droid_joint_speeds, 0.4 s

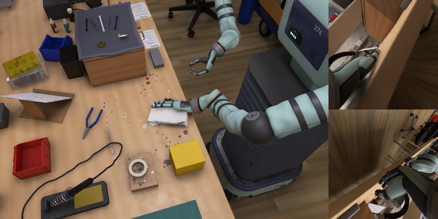R joints 30 74 -87 134 -28 -69 29, 349 -251 778, 89 -34 -31, 21 90 -37, 15, tips 12 26 105, 18 54 105, 3 53 106. L joints 73 11 -107 78 15 -75 128, 492 -83 704, 43 -4 -90, -81 42 -40, 25, tips 46 -89 60, 22 -123 78, 4 -130 84. Torso joints 225. Camera 669 473 1602, -14 -55 -83, -96 27 -1

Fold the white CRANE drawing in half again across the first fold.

[0.00, 0.00, 0.00, 0.00, 0.00, 0.00, 0.00, 0.81, 0.000, 0.000, 0.000, 0.000, 0.000, 0.000, 0.000, 0.000, 0.000, -0.01, -0.01, -0.01, -0.02, -0.02, 0.01, 0.00, 0.70, 0.002, 0.001, 0.004, 0.002, 0.002, 0.002, 0.002, 0.001, 0.002, -0.001]
